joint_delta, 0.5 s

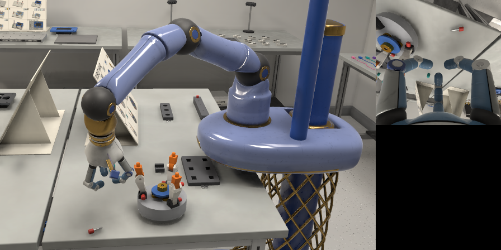R joints -32 60 19 57 -28 82 66, 512 328 950, -4 -31 -95, 97 -23 4, 26, tips 0 -21 133, 18 11 133, -18 11 133. Torso joints 591. Base. Camera 470 1318 1526, -15 -91 -39, -99 14 4

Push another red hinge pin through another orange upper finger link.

R552536607493419481063499t500500499i500500500m500500500 B500500500
